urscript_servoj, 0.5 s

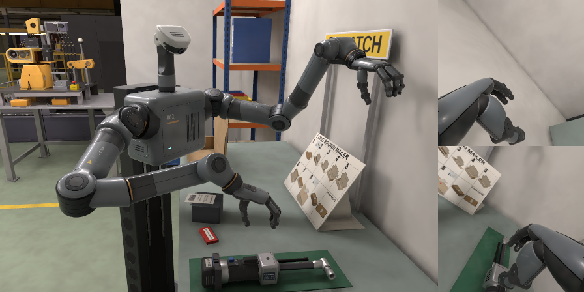R joints 30 64 -47 134 34 -55 43, 511 -89 1022, 14 9 -99, 82 54 17, 57, tips 17 11 124, 27 84 125, 6 84 125, -16 84 121. L joints 67 37 -4 85 51 -83 1, 722 208 1377, 40 -16 -90, -79 43 -43, 63, tips 16 -7 124, 27 -86 125, 6 -87 125, -16 -87 121. Torso joints 726. Base. Camera 898 -813 1522, -57 76 -31, 80 60 1
servoj([0.5167, 1.1228, -0.8269, 2.3395, 0.5858, -0.9602, 0.7559]) # right
rq_move(105) # right
set_thumb([0.017, 0.011, 0.124]) # right
set_index([0.027, 0.084, 0.125]) # right
set_middle([0.006, 0.084, 0.125]) # right
set_ring([-0.016, 0.084, 0.121]) # right
servoj([1.1729, 0.6443, -0.0780, 1.4868, 0.8847, -1.4504, 0.0097]) # left
rq_move(88) # left
set_thumb([0.016, -0.007, 0.124]) # left
set_index([0.027, -0.086, 0.125]) # left
set_middle([0.006, -0.087, 0.125]) # left
set_ring([-0.016, -0.087, 0.121]) # left
set_torso([0.726])
set_base([0.000, 0.000, 0.0000])

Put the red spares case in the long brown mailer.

servoj([0.5165, 1.1228, -0.8271, 2.3396, 0.5846, -0.9604, 0.7562]) # right
rq_move(104) # right
set_thumb([0.017, 0.010, 0.124]) # right
servoj([0.8708, 0.5637, -0.2319, 1.9441, 0.6651, -1.3313, 0.0706]) # left
set_index([0.027, -0.087, 0.125]) # left
set_base([0.000, 0.000, -0.0004])
